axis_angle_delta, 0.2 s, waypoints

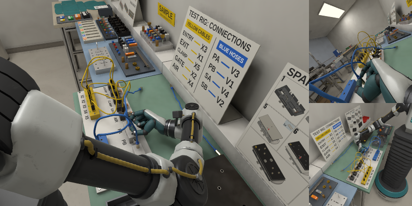R 383 -286 926, -22 93 -29, 95 27 16, 1, tips 20 35 107, 19 56 107, 6 45 62, -10 44 55, -22 42 50. Base. Camera -151 -354 1480, 77 -4 -64, -5 -100 0

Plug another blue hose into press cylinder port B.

position: 0.0 0.0 -0.5; rotation: 0.22 -0.91 0.36 0.4; gripper: 0.0; thumb: -0.1 1.0 -0.6; index: 0.2 -0.9 -0.6; middle: 0.0 0.0 0.0; ring: 0.0 0.0 0.0; little: 0.0 0.0 0.0
base: 0.0 0.0 0.0
